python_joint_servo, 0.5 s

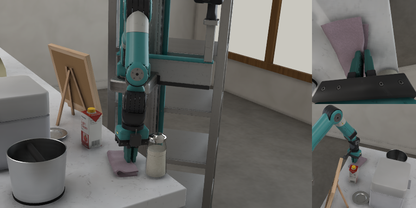R joints -16 48 106 3 25 -18, 674 11 942, 3 -4 -100, -53 84 -5, 7. Torso joints 784. Camera 1817 310 1524, -93 -18 -32, -21 98 5
arm.servo_j([-0.276, 0.838, 1.843, 0.056, 0.444, -0.313])
arm.gripper.move(0.007)
torso.move(0.784)

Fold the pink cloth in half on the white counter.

arm.servo_j([-0.248, 0.813, 1.836, 0.044, 0.480, -0.338])
arm.gripper.move(0.003)
